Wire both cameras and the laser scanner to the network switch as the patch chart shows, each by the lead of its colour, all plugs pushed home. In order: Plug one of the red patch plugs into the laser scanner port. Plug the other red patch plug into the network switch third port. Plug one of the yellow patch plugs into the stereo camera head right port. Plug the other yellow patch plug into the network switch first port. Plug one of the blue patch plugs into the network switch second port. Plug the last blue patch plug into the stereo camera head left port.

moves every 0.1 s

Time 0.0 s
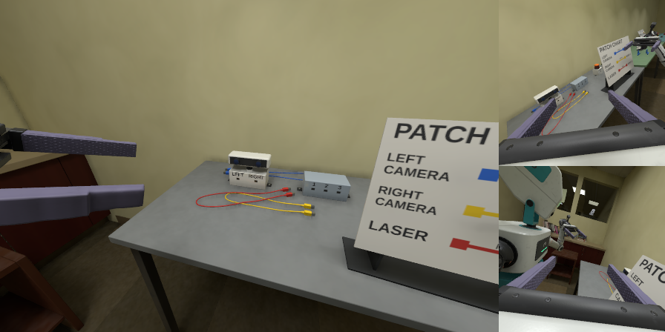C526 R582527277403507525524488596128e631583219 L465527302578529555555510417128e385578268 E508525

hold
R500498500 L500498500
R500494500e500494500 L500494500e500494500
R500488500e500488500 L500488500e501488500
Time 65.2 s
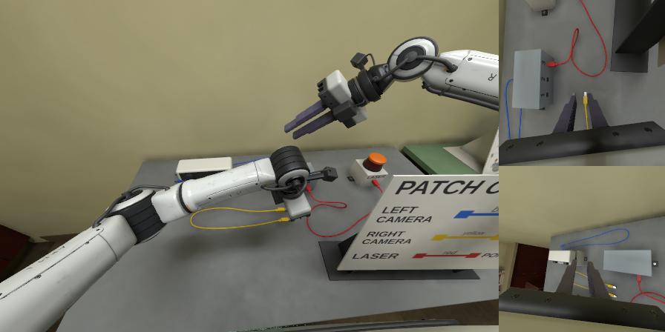C547 R533570351438575525577564502026e624526276 L539621315522595521522516404027e451574287 E496546

R492490504497497498500 L517510495503504502500
R496495502 L507509498
L502506499
hold
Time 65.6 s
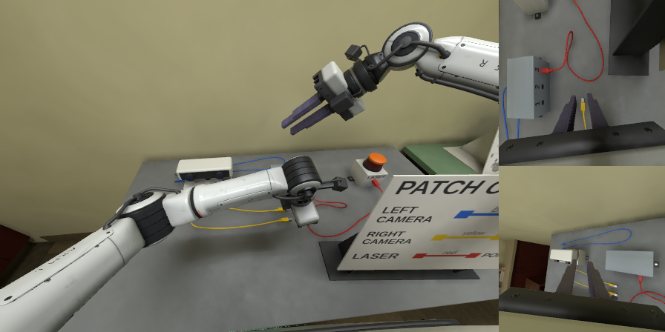C547 R531568352439576522578562502026e621524280 L543624314522595522520518404027e456575286 E496546

hold
L500500500
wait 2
L499512503
L499523505500499500500
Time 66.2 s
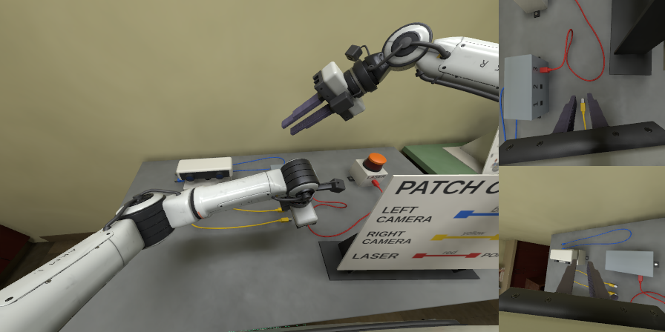C547 R531568352439576523578562502026e621524280 L543628315522595522520518404027e456576285 E496546

L499527506
L499524505
L499517503
L499511502
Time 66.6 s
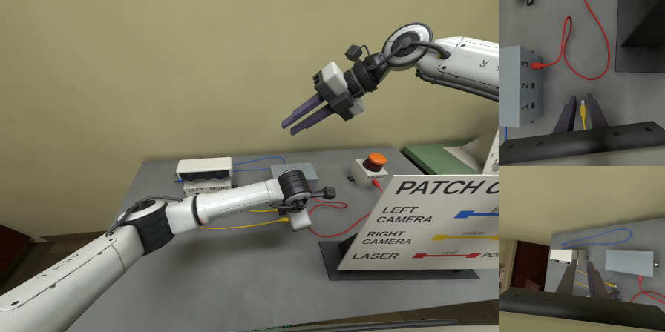C547 R531568352439576523578562502026e621524280 L542637317522595522521518404027e455579284 E496546

L500506501
hold
hold
L501501500501500500473
hold
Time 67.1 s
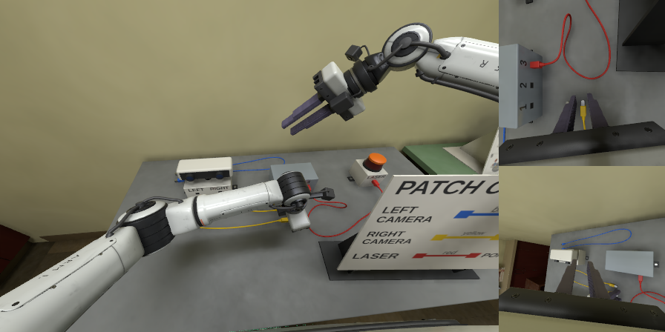C547 R531568352439576523578562502026e621524280 L542638317521595523521518404027e455579283 E496546

hold
L500501500
hold
hold
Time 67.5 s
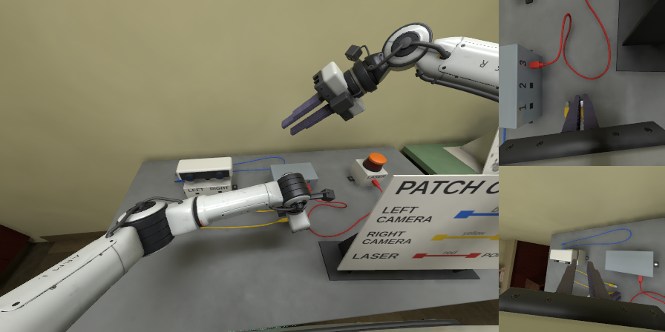C547 R531568352439576523578562502026e621524280 L542638317521595523521518404007e455579283 E496546

hold
hold
L499485500499499499500
L498471501498497498500
L495466502496493495500
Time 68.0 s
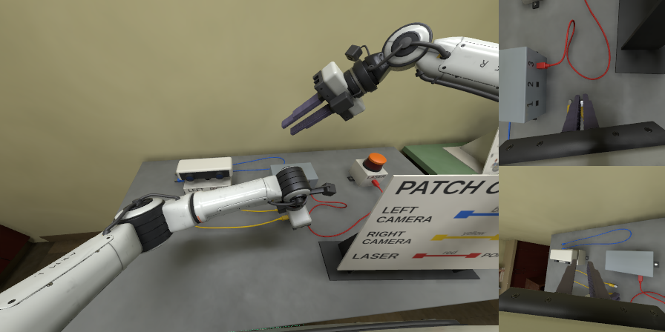C547 R531568352439576523578562502026e621524280 L542631317523595522523517404007e454578285 E496546

L491467504494488492500
R499500500 L490474506493486490500e485504499
L491482506492486490500
L491487506492486490500
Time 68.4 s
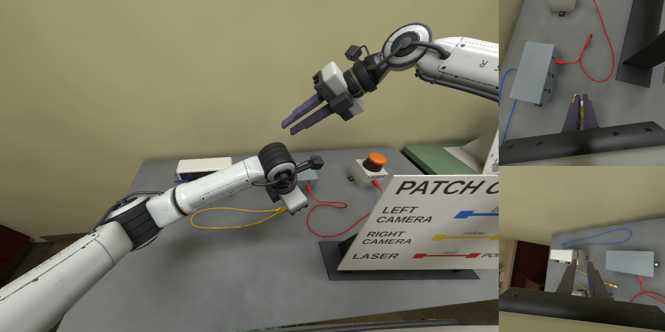C547 R531568352439576523578563502026e621524280 L538620319532593518543502410007e448578285 E496546

R500500499 L491488507493486490500
R499500499 L491489508493486490500
L492490508492486491500
L492491509492486491500
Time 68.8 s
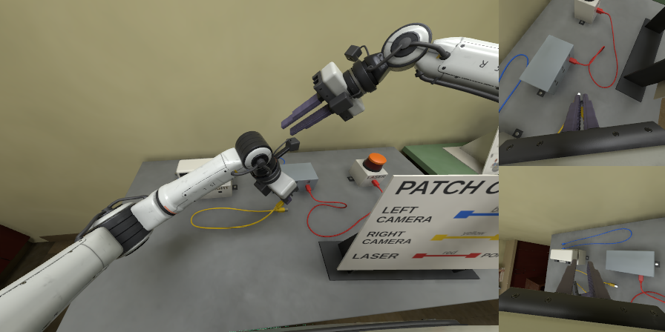C547 R531568352439576523578562502026e621524280 L534615323542589515561484422007e442581283 E496546

L493490510493486491500
L492491510493486490500
R499500500 L492490511493486490500
L492489512492486491500
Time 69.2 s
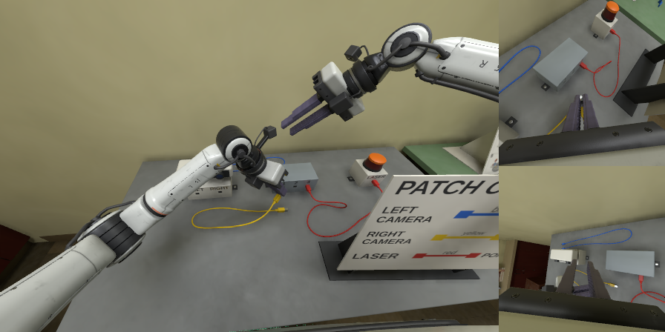C547 R531568352439576523578563502026e621524280 L530610327552584516572466439007e437584280 E496546

L493489513492486491500
L493488514492486491500
L493487514492486491500
R499500499 L493486515492486491500e500505497
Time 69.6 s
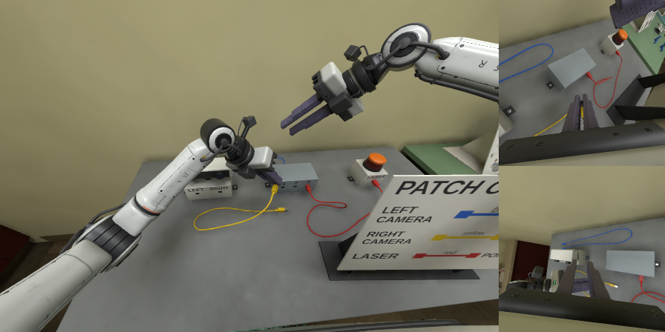C547 R531568352439576523578562502026e621524280 L527605333560578517577449461007e435586278 E496546

L493485517492486491500e502504498
L494484518491486491500
L495482518491486491500
R499500500 L495479520491486492500
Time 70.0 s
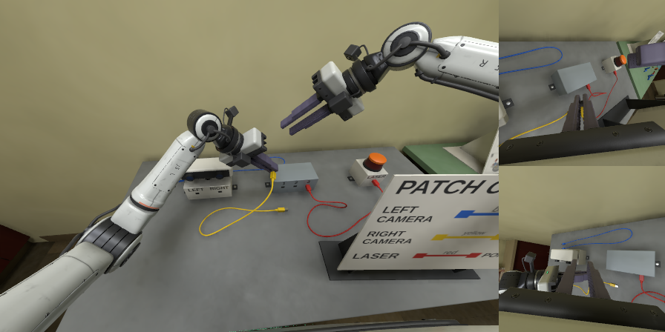C547 R530568351439576523578562502026e621524280 L524597341567572521574435486007e436586278 E496546

L495477522491486492500
L496473524491486492500
L498470525491487492500
L500470523493489493500
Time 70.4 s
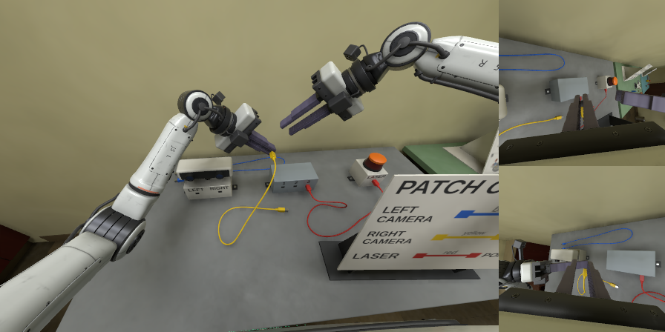C547 R530568351439576523578562502026e621524280 L522585352570566525566426511007e439581283 E496546

R499500500 L502474519494491495500
L503481512496495497500
L504488507499498499500
L502495503
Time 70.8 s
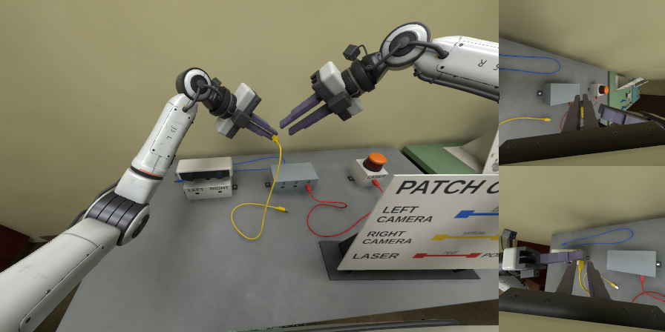C547 R530568351439576523578562502026e621524280 L523577357572564527561424521007e442575287 E496546

L501498501500499500500
hold
hold
hold
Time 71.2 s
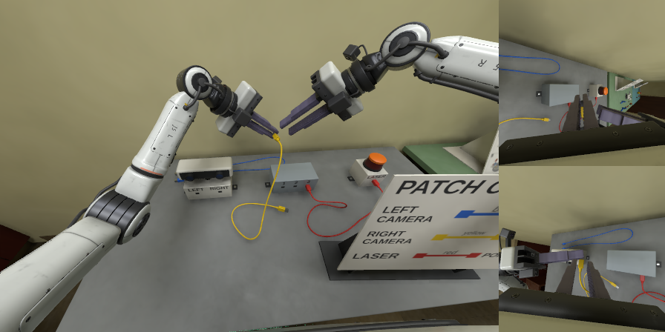C547 R530568351439576523578562502026e621524280 L524576358571564528561424521007e442575287 E496546

hold
hold
hold
hold
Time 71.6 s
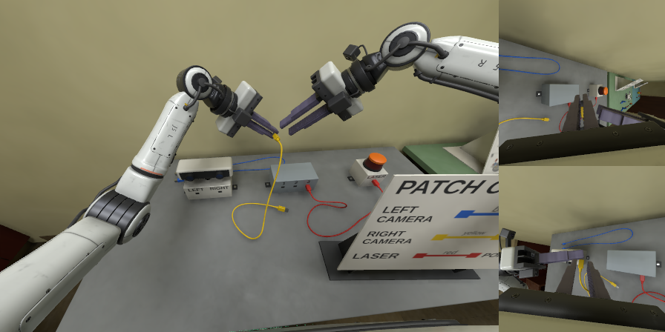C547 R530568351439576523578562502026e621524280 L524576358571564528561424521007e442575287 E496546

hold
hold
hold
hold
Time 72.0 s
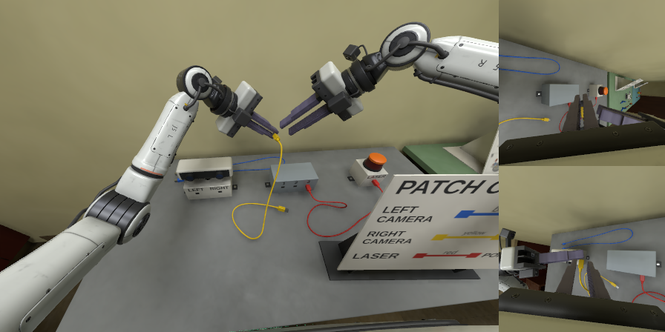C547 R530568351439576523578562502026e621524280 L524576358571564528561424521007e442575287 E496546

hold
hold
hold
hold
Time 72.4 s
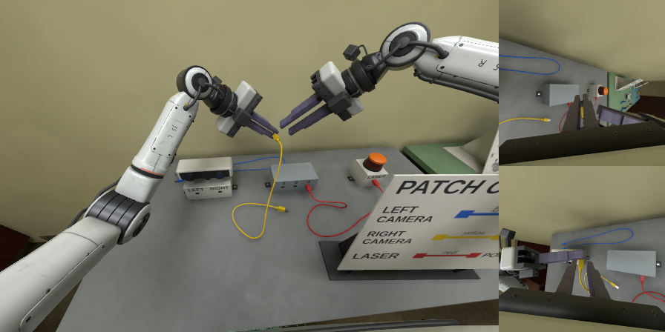C547 R530568351439576523578562502026e621524280 L524576358571564528561424521007e442575287 E496546

hold
hold
hold
hold
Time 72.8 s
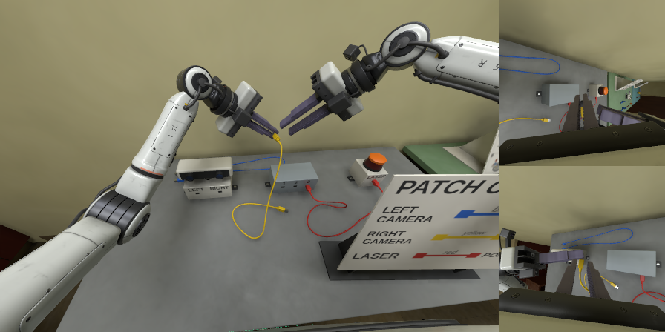C547 R530568351439576523578562502026e621524280 L524576358571564528561424521007e442575287 E496546

R493509497
R486517495500499500500
R486517496
R490512497
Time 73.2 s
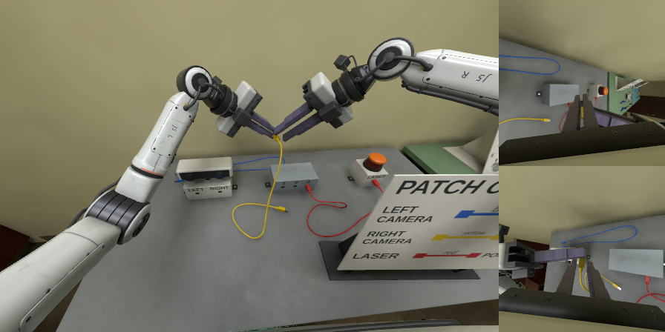C547 R526573350439576522578562503026e620525281 L524576358571565528561424521007e442575287 E496546

R494508498
R497504499e500499500
R498502499e500496499
hold
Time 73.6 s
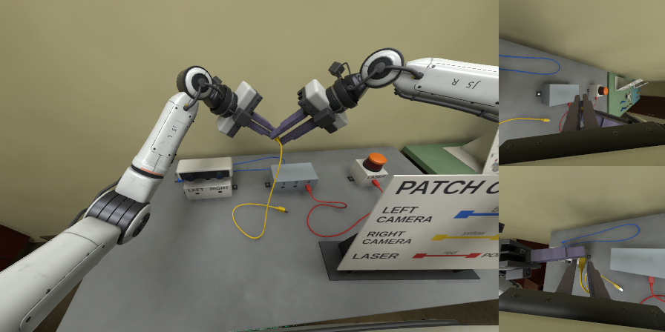C547 R524576349438576522578563503026e619525282 L524576358571564528561424521007e442575287 E496546

hold
hold
hold
hold
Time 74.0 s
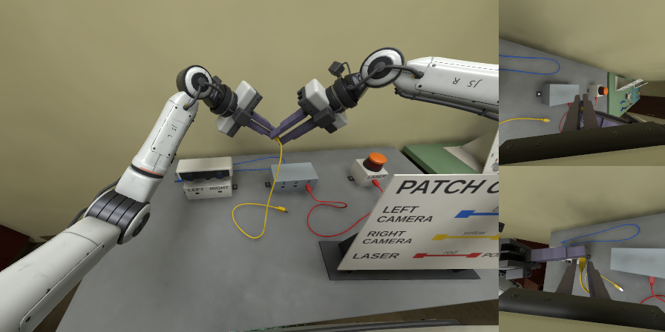C547 R524576349438576522578563503026e619524282 L524576358571565528561424521007e442575287 E496546

hold
R501500500500500501474
hold
R500500500
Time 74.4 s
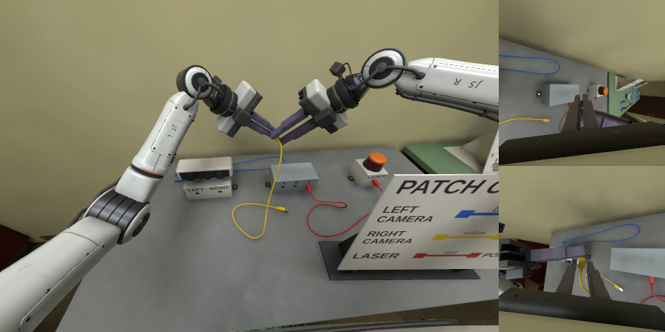C547 R524576349438575522577563503026e619525282 L524576358571564528561424521007e442575287 E496546

hold
hold
hold
hold
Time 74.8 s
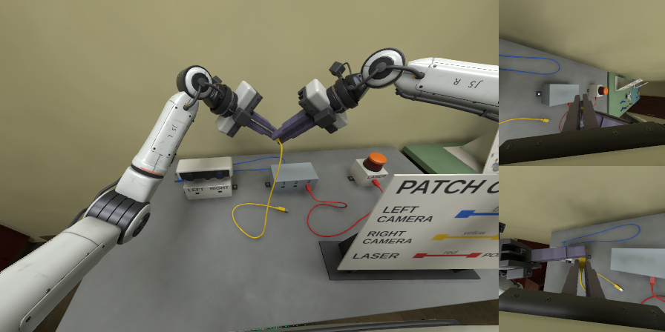C547 R524576349438575522577563503014e619525282 L524576358571565527561424521007e442575287 E496546

hold
L500500500500500500519
hold
hold
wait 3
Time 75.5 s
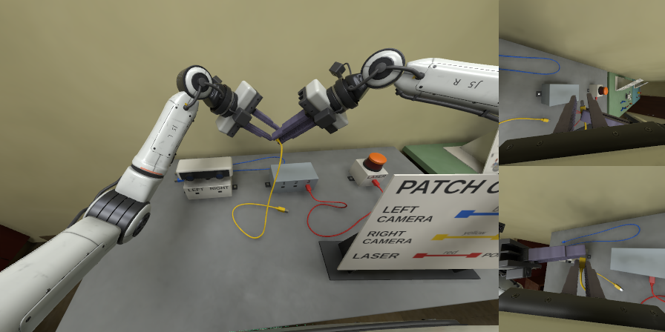C547 R524576349438575522577563503014e619525282 L524576358571565527561424521026e442575287 E496546

L495496500
L486489500
R495504497500500497500 L483487501
R487511490500500494500 L488491503
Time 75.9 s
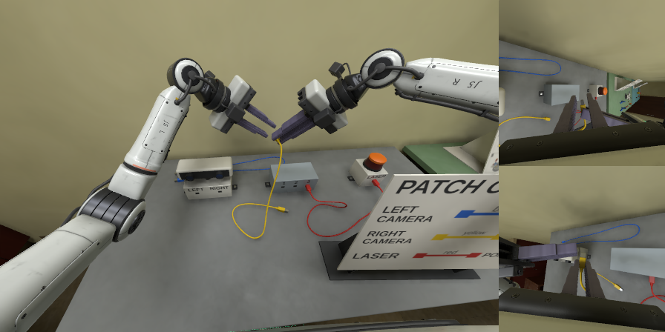C547 R523576349439576522578562503014e619524282 L519573358571565528561424522026e439573287 E496546

R479519484501500490500 L492493507
R472524480502500487500 L492494509
R468528478502500485500 L491494509
R467528477503501485500 L491493509
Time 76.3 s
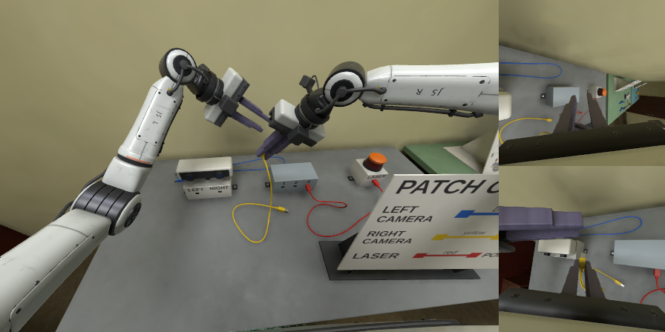C547 R511587340454586524589546504014e608518289 L515570361571565527561424521026e438570289 E496546

R468528478504501486500 L491493509
R468529479504500486500 L492493509
R467530481505500486500 L492493509
R467530482506500487500 L492493509
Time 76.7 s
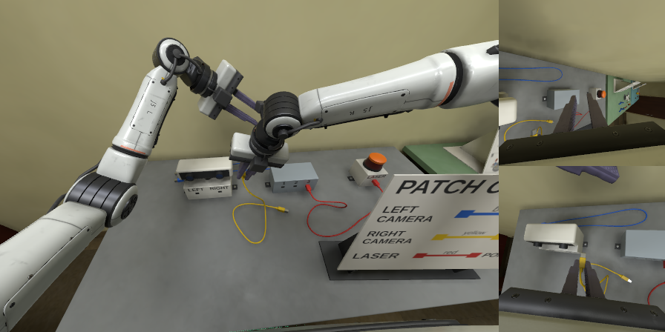C547 R497600331474592530597525506014e584513299 L512566365571565527561424521026e437566291 E496546

R469532483506499488500 L492494508
R470534485506499489500e436509507 L493495508
R473538489506499490500e438514502 L494495507e503494502
R476541492506499491500 L495496506
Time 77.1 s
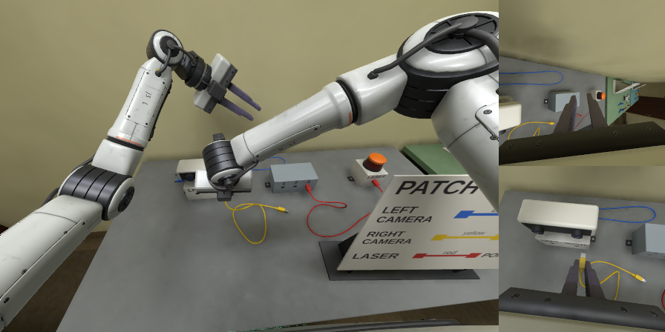C547 R484616325490592538599507509014e556517302 L509564369571565527561424521026e438562292 E496546

R482538495505500494500 L496497504
R490529499503500497500 L498498503500500500500
R497519501
R499511501
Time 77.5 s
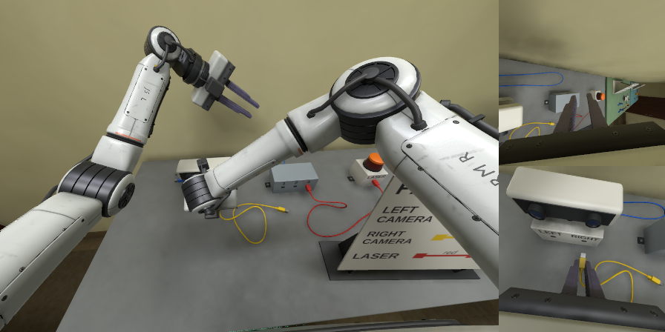C547 R479629324496590543600500509014e543526301 L507563370572564527561424521026e438561293 E496546

R500506501
hold
hold
R500500500
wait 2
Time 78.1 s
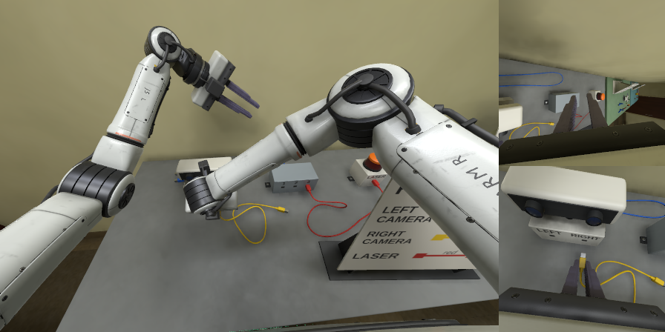C547 R478631324496590543600500509014e543527301 L508563370571564527561424521026e438561292 E496546

R498500509
R497500518
R497500517
R498500513
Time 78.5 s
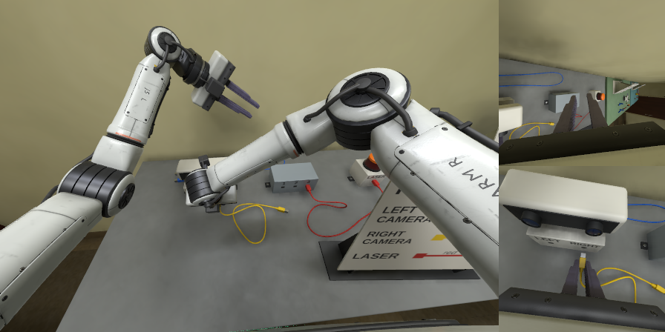C547 R477631329496591542600500509014e543529301 L508563370571564527561424521026e438561292 E496546

R499500509
R500500507
R500500507
R499500507
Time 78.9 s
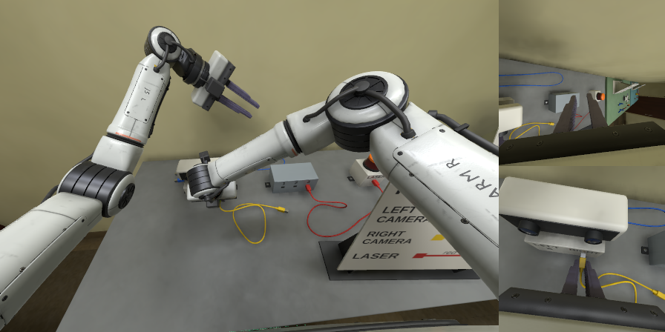C547 R477631333496591542600500509014e543530302 L508563370571564527561424521026e438561293 E496546

R499500509
R499500512
R499500512
R499500514 L499500501
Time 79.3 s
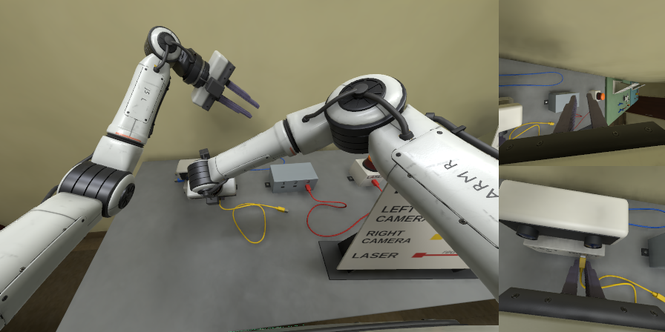C547 R477631335496591541600500509014e543530302 L507563370571564527561424521026e438561293 E496546

R499500514
R499500509
R500500504e498496499
R500500499
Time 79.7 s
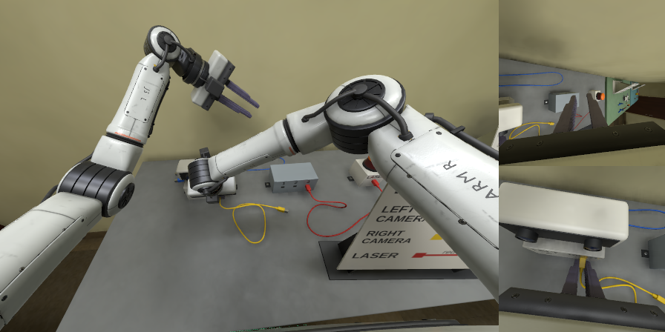C547 R477631336496591541600500509014e543530302 L507563370571564527561424521026e438561293 E496546

R500500497
hold
hold
R500499498500500500512 L500500499500500500503
hold
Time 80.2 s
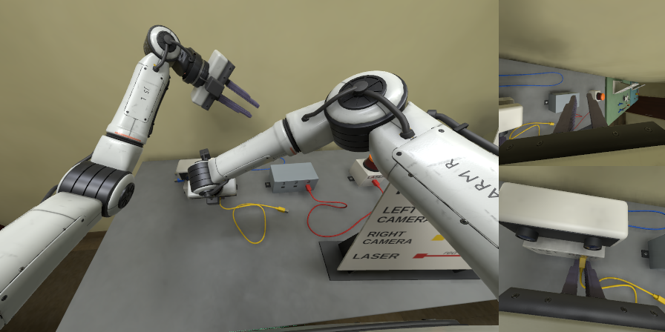C547 R477631335496590543600500509014e543529301 L507563370571564527561424521026e438561292 E496546

hold
hold
hold
hold
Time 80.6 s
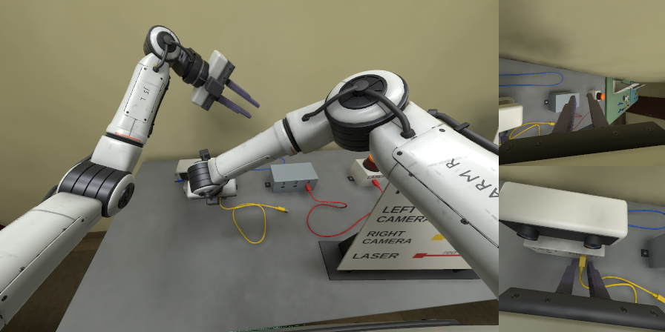C547 R477630335496590543600500509026e543529302 L507563370571564527561424521029e438561293 E496546

R501498499
R503488496499500501500 L499502499501501500500
R506475492499501502500 L498506496502503502500
R514467489499503506500 L496513489505508504500
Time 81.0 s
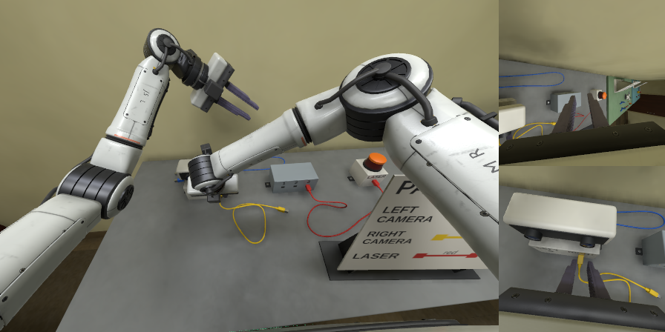C547 R479623332494591542600503508026e546525302 L507565369571565526563424517029e437562292 E496546

R521465489498504509500 L494519484507512506500
R525469490497505510500 L493522482508514507500
R525475492497505510500 L493521482508515508500
R524479494497504510500e544486495 L494522482508515508500
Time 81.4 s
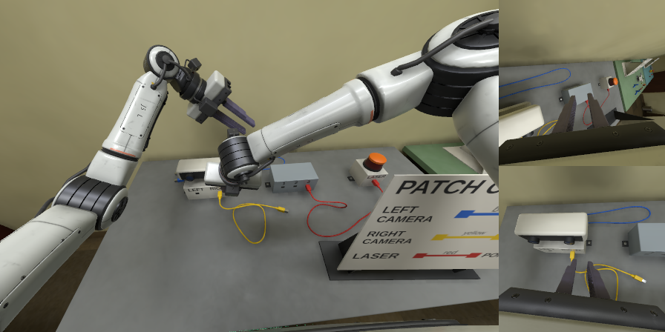C547 R490610328482590540598519501026e566515302 L504575361568570520573431493029e433567290 E496546

R524481495497504509500 L495521483508515507500
R524484495497504509500 L497521482508515507500
R523485496497503509500 L497520483508515508500
R523485498497503508500 L498519483508515508500
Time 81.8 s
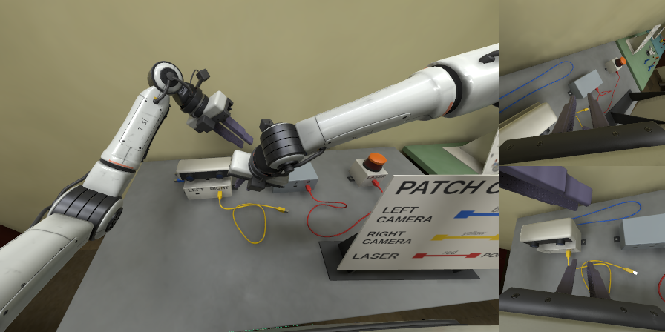C547 R500602326471588537594533495026e586512298 L502584353564576514576443468029e429571287 E496546

R522486498497503508500 L499518483508514507500
R521488498497502508500e536499483 L499519483508514507500
R521488499498502507500e534500482 L500519484508515507500
R521488500498502507500e533503481 L501518484508515507500
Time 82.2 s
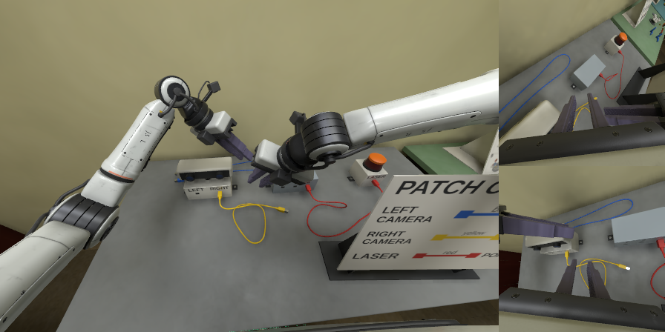C547 R510597326462586536589544490026e603513291 L502592346558581511571457445029e427575285 E496546

R521489500497501507500 L502517485509514508500
R521490500497501506500 L503516485509514508500e500507496
R520490501498501506500 L504516485508515507500
R519490502498500506500 L506516485508515507500
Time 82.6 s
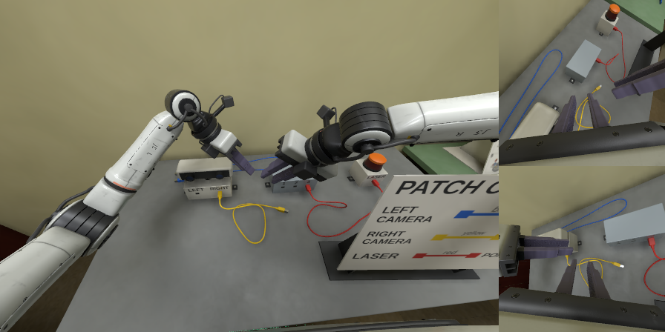C547 R519592326454582533584552487026e617515281 L503600339550586510561473425029e426578283 E496546

R520490502497500505500 L507515486509514507500
R519490503498499505500 L508515485509514507500
R518490503498499505500 L509514486508515507500
R518491504498499504500 L511514486508515507500
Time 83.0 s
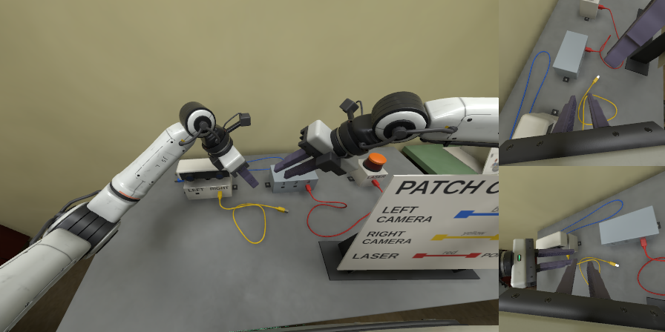C547 R527587327447580530580558486026e626520272 L507606333543590512544491411029e426579282 E496546

R518491505498499504500 L512513487509514507500
R517492505497498504500 L514512487509514506500
R516492506498497504500 L516511487509515506500
R515492507498497503500 L519511488509515507500
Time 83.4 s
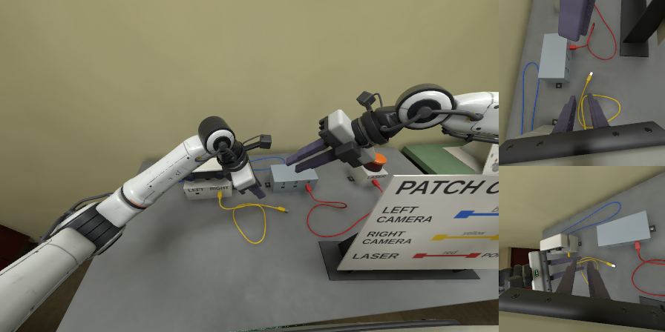C547 R535584330442577525577562487026e631524266 L514612327537592516523508403029e428579282 E496546

R515492507498497502500 L521510488509514507500
R514492508498497502500 L523510489509514506500
R512492510498496502500 L526510490509515506500e521500503
R510493511499496502500 L531510490508515507500
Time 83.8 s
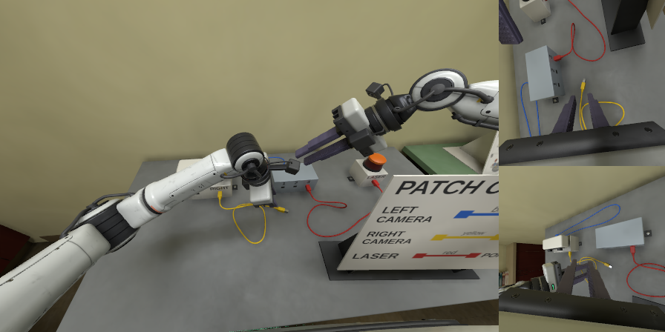C547 R540580334438576520576565490026e632526264 L525616322531593521499522403029e436579284 E496546

R508493512499496502500 L533511491508514506500
R506494511499496501500 L530512494508512505500
R503496510499496500500 L525513496506509503500
R500498506 L516512498503505501500
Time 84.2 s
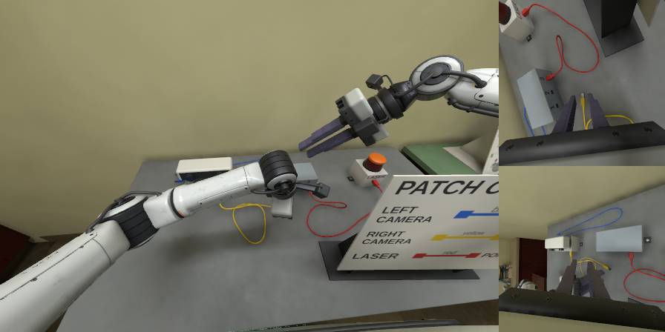C547 R543578338436575515575566493026e630526267 L538622320528592526482531407029e447578285 E496546

R500499503 L507510499501502501500
R500500501 L502506500
hold
hold
hold
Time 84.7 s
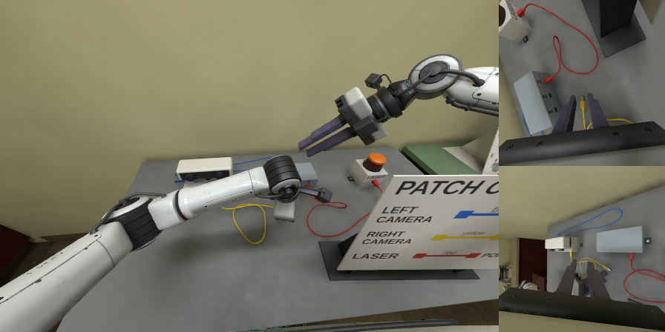C547 R542578339436575515575565493026e630525268 L539624320528593526480532407029e449578285 E496546

L502511503
L504522507500501499500
L504526508
L503524507
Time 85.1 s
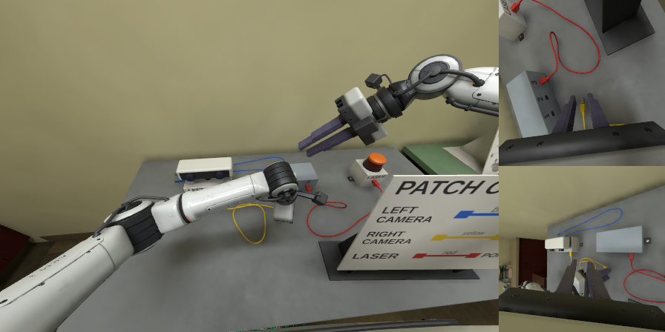C547 R542578339436575515575565493026e630525268 L540632322529592525480532407029e449580283 E496546

L502517505
L501510503
L500505502
hold
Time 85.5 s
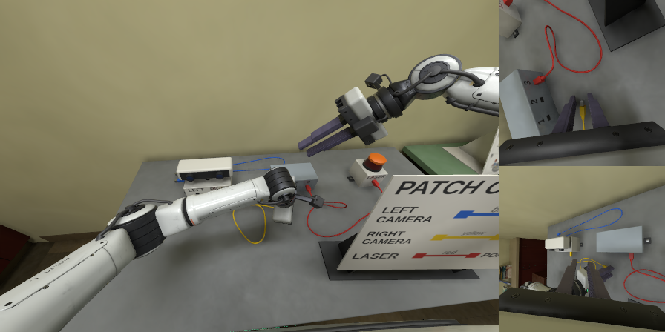C547 R542577339436575515575565493026e630525268 L541637324529592525480532407029e450581283 E496546

hold
L500502500500500501471
hold
hold
